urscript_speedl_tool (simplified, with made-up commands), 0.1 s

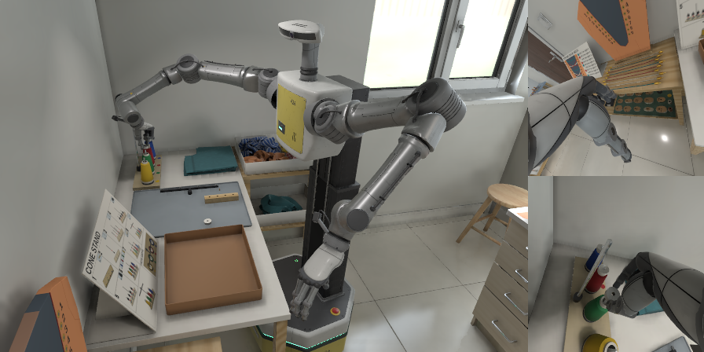R -571 770 1672, -7 100 2, 31 0 95, 14, tips 15 30 134, 17 73 135, 7 48 73, -11 45 66. L 133 734 687, 0 100 0, 67 0 74, 104, tips 9 10 133, 25 -112 135, 6 -113 135, -11 -113 131. Base. Camera 948, 1 49 87, 100 -2 0

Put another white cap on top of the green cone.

right: speedl(in_tool([-0.010, -0.009, 0.025, 0.00, 0.00, 0.00]), a=5)
right: rq_move(255)
right: set_thumb([0.000, 0.000, 0.000])
right: set_index([0.000, 0.000, 0.000])
right: set_middle([0.000, 0.000, 0.000])
right: set_ring([0.000, 0.000, 0.000])
left: speedl(in_tool([0.000, 0.000, 0.000, 0.00, 0.00, 0.00]), a=5)
left: rq_move(0)
left: set_thumb([0.000, 0.000, 0.000])
left: set_index([0.000, 0.000, 0.000])
left: set_middle([0.000, 0.000, 0.000])
left: set_ring([0.000, 0.000, 0.000])
set_base([0.000, 0.000, 0.00])
